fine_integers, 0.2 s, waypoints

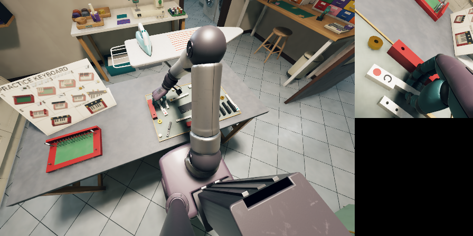R 481 74 28, 0 5 -100, -13 99 5, 8, tips 15 36 124, 24 59 125, 6 59 124, -10 40 63, -21 39 57. Base. Head -20 60. Camera 5 130 667, 47 -17 -87, -35 -94 0
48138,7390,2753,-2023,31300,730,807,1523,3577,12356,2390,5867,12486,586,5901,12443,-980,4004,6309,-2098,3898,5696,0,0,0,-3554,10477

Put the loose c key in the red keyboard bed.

48130,7385,2761,-2020,31301,728,0,1732,5199,11730,2177,4971,12186,541,5090,12064,-984,4010,6095,-2005,3947,5484,-1,2,0,-3554,10477
